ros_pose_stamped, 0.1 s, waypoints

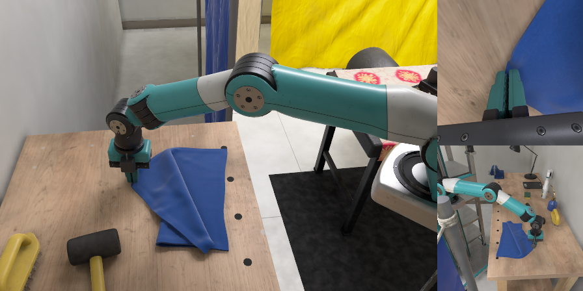R 828 136 239, 5 2 -100, -78 -62 -5, 3. Camera 268 526 944, 44 -59 -68, -79 -61 2
pose: {position: {x: 0.8281, y: 0.1362, z: 0.2386}, orientation: {x: -0.899, y: 0.437, z: -0.017, w: 0.021}}
gripper: {position: 0.0031}

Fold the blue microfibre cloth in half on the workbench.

pose: {position: {x: 0.8183, y: 0.1161, z: 0.2886}, orientation: {x: -0.916, y: 0.398, z: -0.010, w: 0.042}}
gripper: {position: 0.0019}
